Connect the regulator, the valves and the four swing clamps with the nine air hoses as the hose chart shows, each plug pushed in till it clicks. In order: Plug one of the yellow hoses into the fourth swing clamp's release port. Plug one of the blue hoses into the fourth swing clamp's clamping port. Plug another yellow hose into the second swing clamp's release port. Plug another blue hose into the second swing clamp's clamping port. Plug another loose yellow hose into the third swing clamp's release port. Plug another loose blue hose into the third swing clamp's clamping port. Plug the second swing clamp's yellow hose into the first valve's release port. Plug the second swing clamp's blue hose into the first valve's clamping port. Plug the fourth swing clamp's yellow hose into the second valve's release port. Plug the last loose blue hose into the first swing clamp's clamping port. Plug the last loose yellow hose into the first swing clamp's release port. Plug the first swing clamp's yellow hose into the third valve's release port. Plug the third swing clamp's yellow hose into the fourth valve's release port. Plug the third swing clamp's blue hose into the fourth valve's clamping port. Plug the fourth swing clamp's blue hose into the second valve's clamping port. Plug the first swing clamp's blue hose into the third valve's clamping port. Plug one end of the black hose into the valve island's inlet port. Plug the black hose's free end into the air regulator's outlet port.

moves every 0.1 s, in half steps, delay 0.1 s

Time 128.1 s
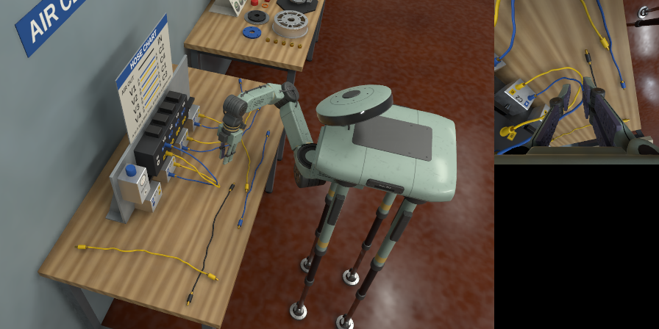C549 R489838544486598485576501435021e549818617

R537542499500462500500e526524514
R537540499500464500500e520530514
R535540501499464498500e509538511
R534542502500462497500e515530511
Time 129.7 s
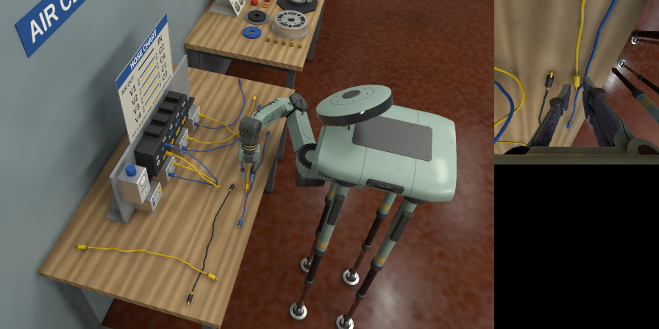C549 R512865544500598480600500501021e561839624

R500502497
R501514489
R501528477
R501536477499500498500e492506499
R501538483
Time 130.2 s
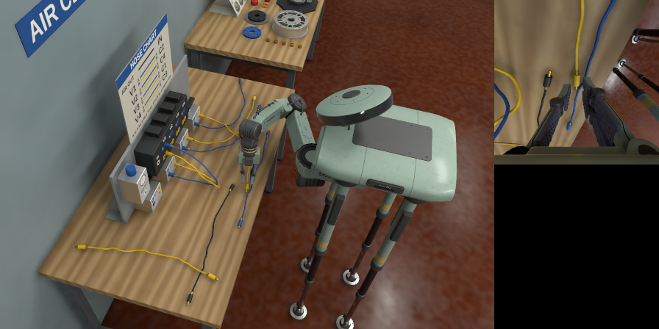C549 R512868541500598480600500501021e559840624

R501530492
R499520496498502501500
R493510498498506501500
R487504501500510500500
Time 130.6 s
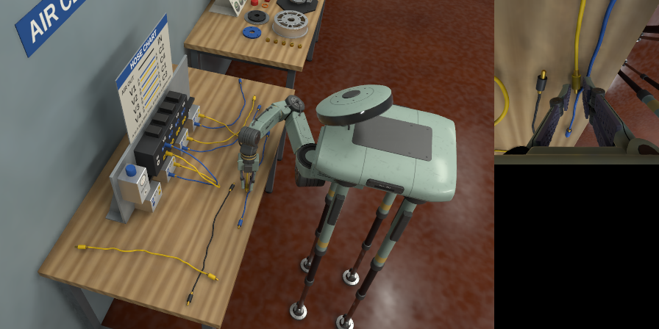C549 R512875539501598479600500501021e559842624

R484500500501510502500
R486500502501510502500
R491500511500506500500
R496504522
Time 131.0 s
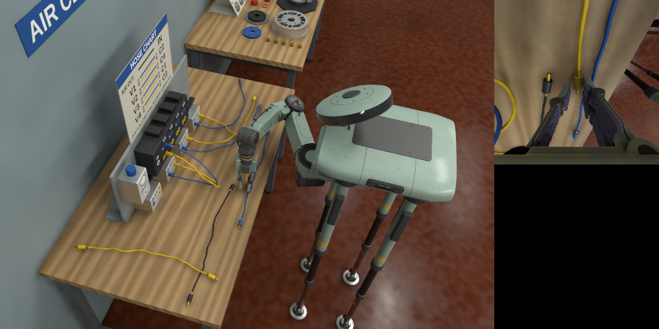C549 R510876539499598479600500494021e558842624

R498508525
R500512521
R499510511
R500506503
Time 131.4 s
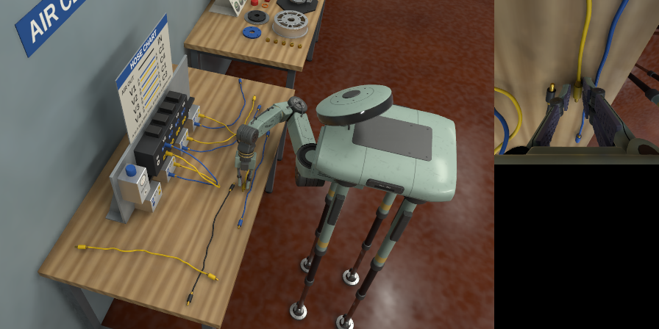C549 R509877544499598479600500493021e562845625

hold
hold
hold
R500500500500500500479
hold
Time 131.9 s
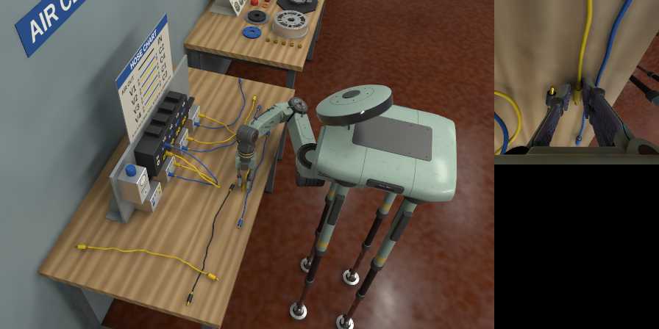C549 R509878544499598479600500493021e562845625

hold
hold
hold
hold
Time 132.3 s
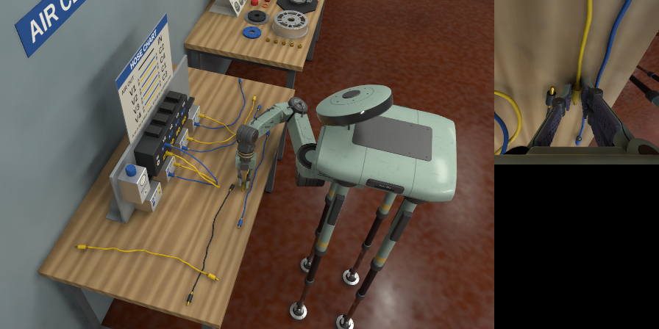C549 R509878544499598479600500493016e562845625

hold
hold
hold
hold
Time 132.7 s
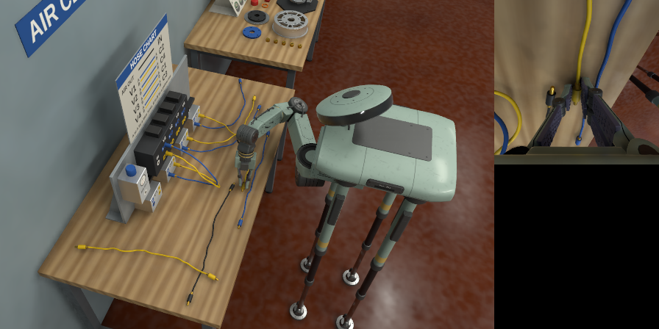C549 R509878544499598479600500493015e562845625

R496478501
R489454502500504500500e490468498
R483434505500512500500e489448494
R478428506500522500500e495442494
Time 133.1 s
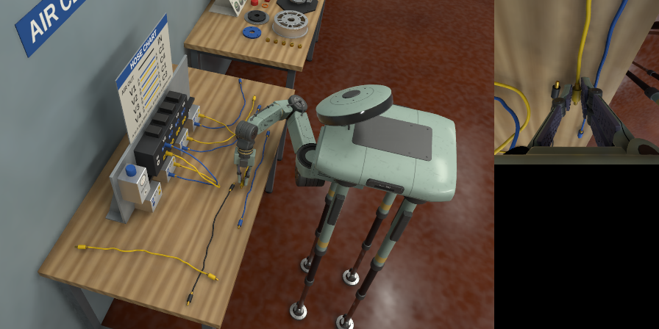C549 R507871545498598479600500490015e561842625

R474428507500532500500e499440493
R473436508500536500500e499444490
R471442507500536500500e502446490
R470444508500536500500e504446489
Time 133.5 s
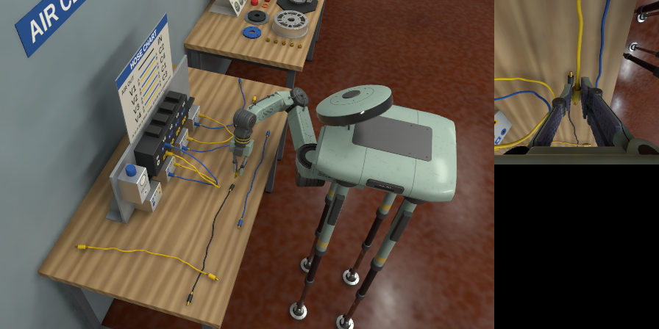C549 R502856546493598480595500468015e561830623

R468444509500536500500
R465444509498536501500
R465448509500536500500
R463448509500538500500e500446479
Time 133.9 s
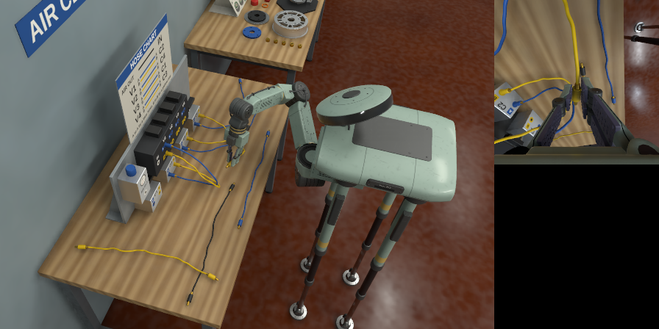C549 R495844548488598482582499443015e560818620

R463450509501536502500e501446477
R461450510501536502500e494454478
R457452511500536500500e474474483
R455456513500536500500e469480482
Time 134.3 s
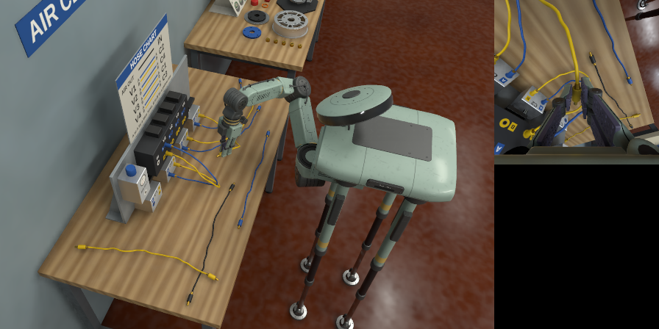C549 R487833551484598487564500423015e559807615

R452460513501536502500e470480481
R448462514501538502500e462486481
R445468514500538500500e463484479
R444474515500536500500e472476477
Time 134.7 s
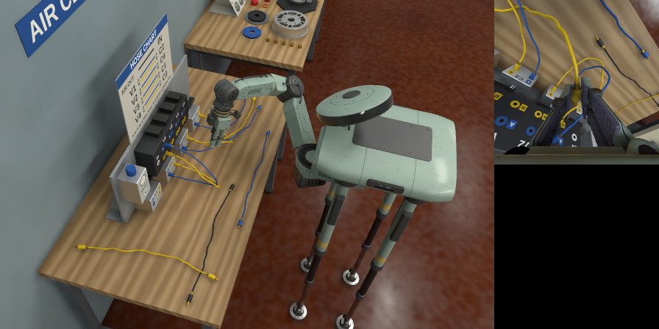C549 R476825554482598491541499409015e551804611

R442476516501536502500e462488478
R442486516501536502500e459496480
R447508515501536502500
R454528511501536502500e472510493
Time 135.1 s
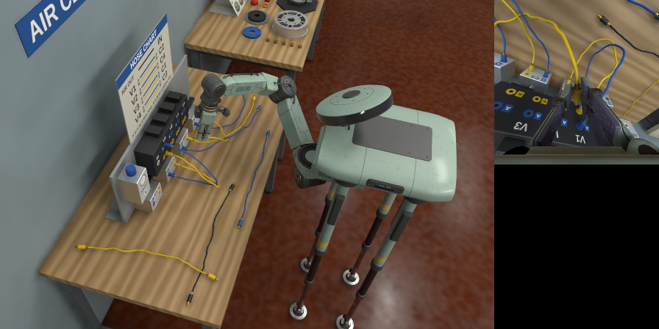C549 R464821557480598496514499401015e543801607

R463548509501536502500e470530502
R465560509500534500500
R463554509500524500500
R463542509501514502500
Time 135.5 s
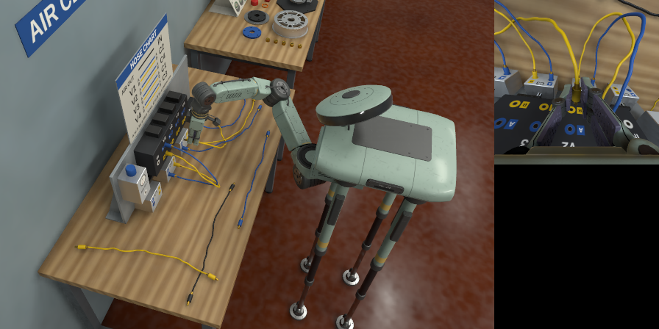C549 R455831560480598502489500401015e537804606

R470528508500508503500
R480518507
R490508504
R494504500
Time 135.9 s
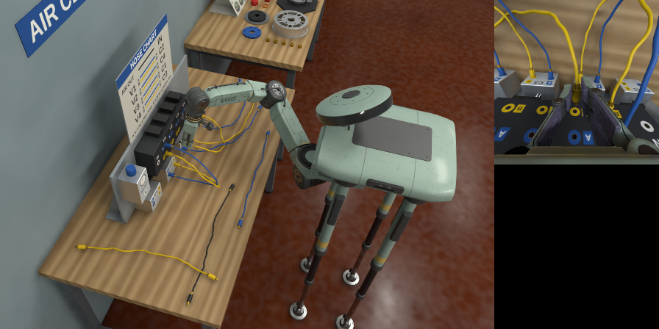C549 R449837561479598503484500401015e534807606

R497502500
hold
hold
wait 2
R493500501500502500500
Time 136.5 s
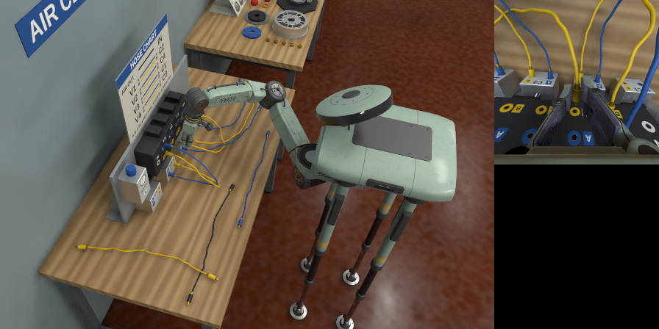C549 R449837561479598503484500401015e533808606

R483500502502506499500
R480500502
R481500503
R483498505
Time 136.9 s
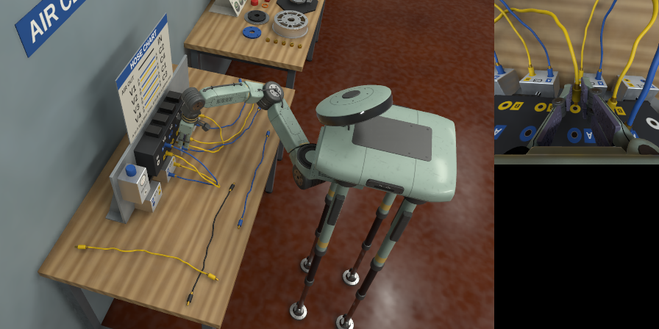C549 R446837562480598504481500402015e531807604

R484500503
R487500503e496496495
R487500503e496496495
R484498503498500501500e492498494
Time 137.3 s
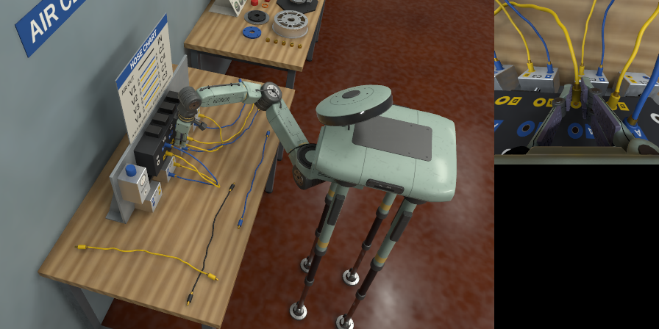C549 R443837563480598504481501402015e529807603

R481500503
R481500503
R481500503
R481500503
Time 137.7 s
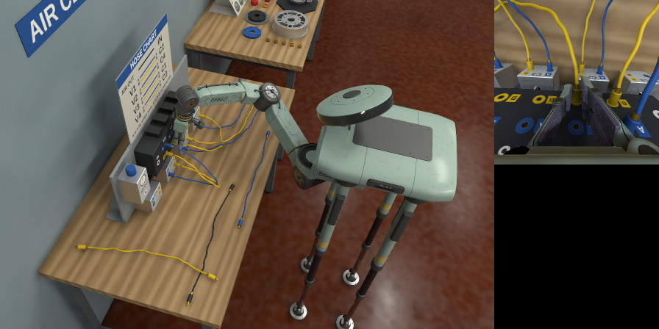C549 R441837563481598504481500402014e527807602

hold
hold
R497500500
R502500499
hold
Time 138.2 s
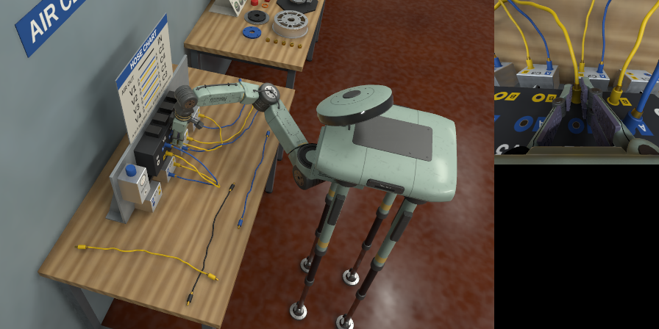C549 R440837564481598504481500402014e527808601

hold
R502498499500500500512
hold
hold
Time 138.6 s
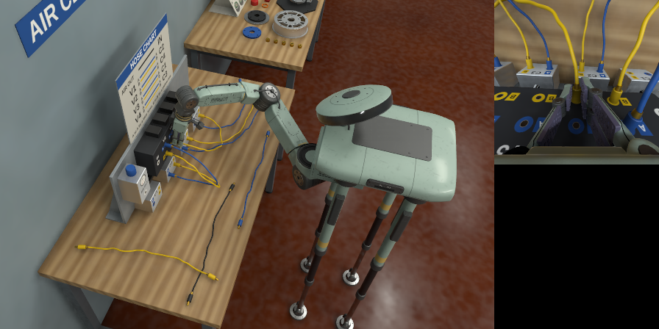C549 R440837563480598504481500402015e527808602

hold
R498502501
hold
hold
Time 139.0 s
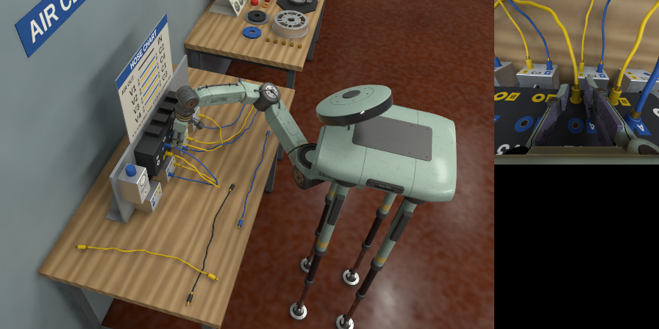C549 R440837563480598504481500402027e527808602

hold
R509476498
R519450494500498500500
R525424486500496500500e511462482
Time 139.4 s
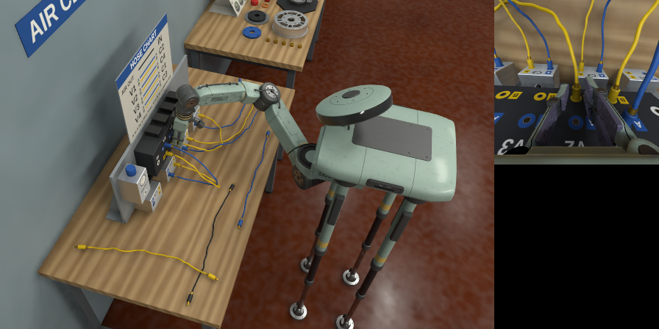C549 R441834563480598504481500402027e527807602

R530414479500492500500e511456477
R541426461500482500500e511466485
R553452448500470500500e513482497
R560480441502464499500e514496507
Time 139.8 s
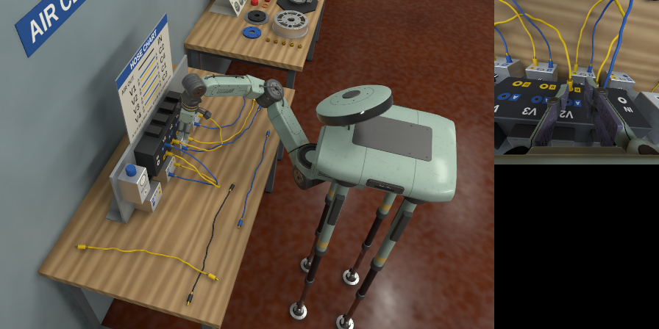C549 R449818557479598502491500400027e530799598

R560500441500462497500e511508512
R560514441499460498500e506516516
R557524444499462498500e503522519
R556536445499462498500e497528518
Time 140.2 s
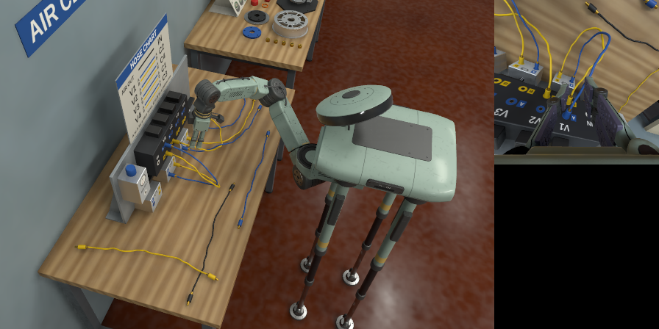C549 R462818544479598496520500402027e532800600

R554544447499460498500e495532518
R553550448499460498500
R551550452499462498500
R550552451499460498500
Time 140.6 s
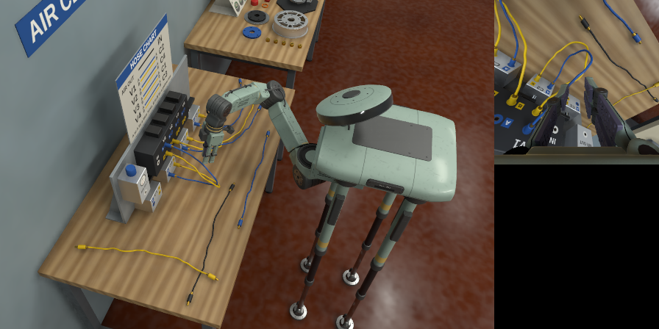C549 R473827533481598490547500412027e532806604

R548552452499460498500
R550554451499462498500e481534503
R551554452499462498500e482530500
R550552454502460499500
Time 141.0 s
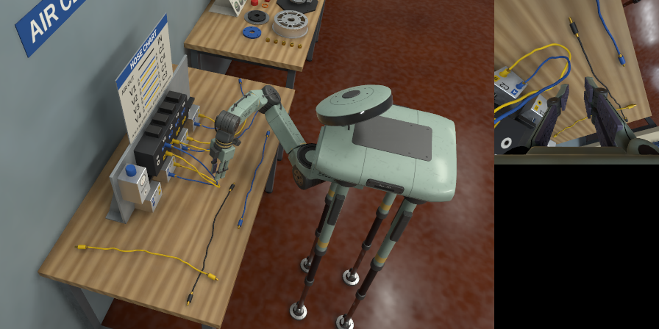C549 R483839522485598485570500428027e528814606

R548552452500460500500
R550554454499462498500
R550552454499462498500
R550552454499462498500e469528482
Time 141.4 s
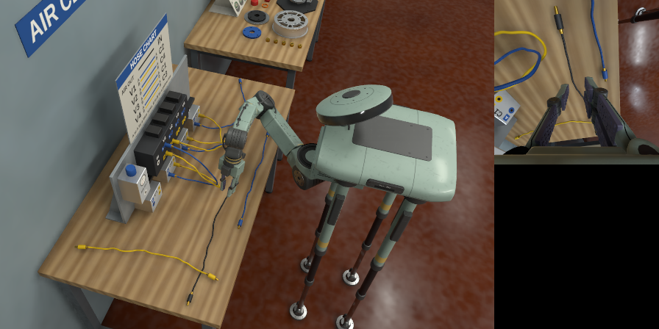C549 R494850512490598482587500451027e522821605

R548552452499464498500e469524480
R545548458499472498500
R542544460500480500500
R530530471500490500500
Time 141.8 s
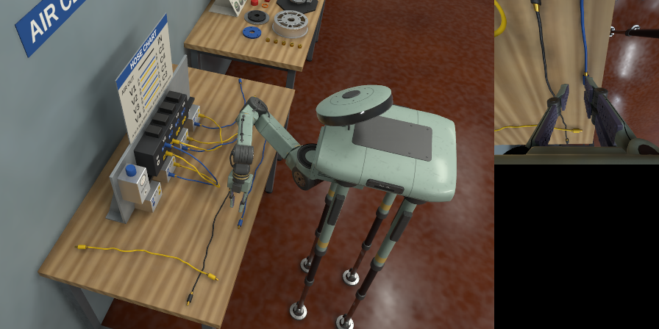C549 R504861502495598480596500473027e516827601

R518518481
R509510492
R505506496
hold
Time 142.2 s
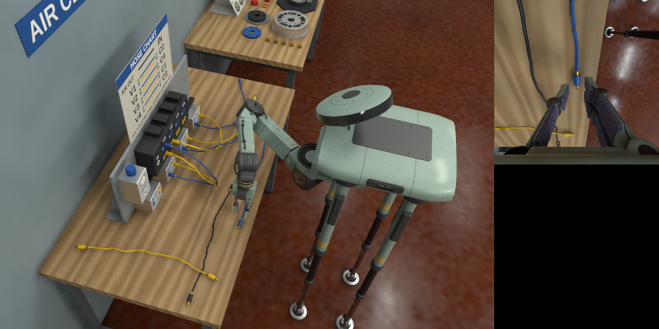C549 R508865498495598480597500476027e512827598

hold
hold
R501520502500498500500
R503540503500496500500
R503548503
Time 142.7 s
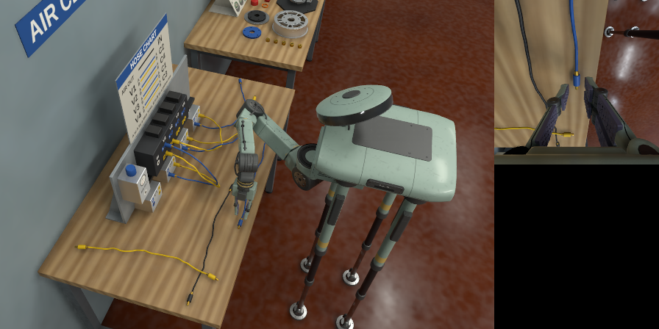C549 R508867498495598480597500477027e512828598

R500546503500498500500e504518507
R501536502
R501522502
R500512500
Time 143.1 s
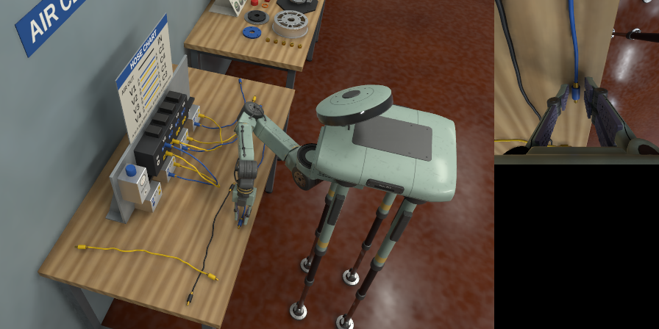C549 R508876498496598480598500478027e512833600

hold
hold
R500500500500500500473
hold
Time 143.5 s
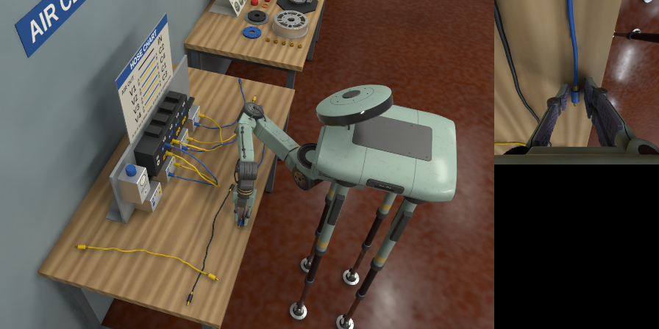C549 R508878499496598480598500478027e512834600

hold
hold
hold
hold
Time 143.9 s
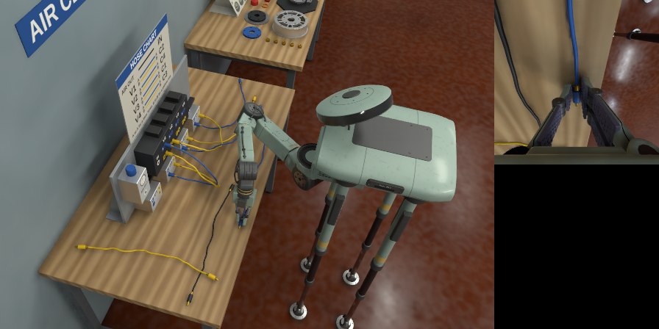C549 R508878499496598480598500478015e512834600

hold
hold
hold
hold
R494478500
